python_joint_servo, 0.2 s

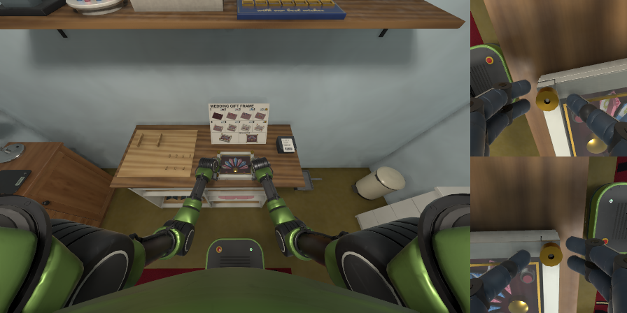R joints -13 6 79 -8 -47 -168, 563 -122 868, -4 0 -100, -100 -7 4, 38, tips 0 -28 145, 12 27 146, -12 27 147. L joints -12 7 78 6 -47 170, 564 117 867, -4 1 -100, 95 -32 -4, 38, tips 0 28 145, 12 -27 146, -12 -27 147. Torso joints 794. Base. Head 0 57. Camera 127 0 1786, 53 0 -85, 0 -100 0
right.servo_j([-0.230, 0.110, 1.374, -0.136, -0.824, -2.927])
right.gripper.move(0.038)
right.move_thumb(0.000, -0.028, 0.145)
right.move_index(0.012, 0.027, 0.146)
right.move_middle(-0.012, 0.027, 0.147)
left.servo_j([-0.203, 0.114, 1.365, 0.099, -0.813, 2.975])
left.gripper.move(0.038)
left.move_thumb(0.000, 0.028, 0.145)
left.move_index(0.012, -0.027, 0.146)
left.move_middle(-0.012, -0.027, 0.147)
torso.move(0.794)
base.move(0.000, 0.000, 0.000)
head.move(-0.002, 1.001)

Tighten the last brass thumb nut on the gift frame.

right.servo_j([-0.228, 0.109, 1.374, -0.133, -0.822, -2.926])
right.gripper.move(0.034)
right.move_thumb(0.000, -0.025, 0.145)
right.move_index(0.012, 0.024, 0.146)
right.move_middle(-0.012, 0.024, 0.146)
left.servo_j([-0.204, 0.112, 1.367, 0.097, -0.812, 2.975])
left.gripper.move(0.034)
left.move_thumb(0.000, 0.024, 0.145)
left.move_index(0.012, -0.024, 0.146)
left.move_middle(-0.012, -0.023, 0.147)
